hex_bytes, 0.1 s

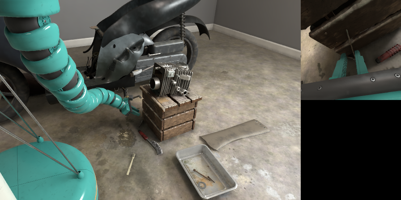R -82 774 1058, 69 67 27, 23 16 -96, 21. Camera 884, 0 54 84, 100 0 0

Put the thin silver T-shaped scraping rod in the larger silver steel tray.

79E8138558018007FFCF1
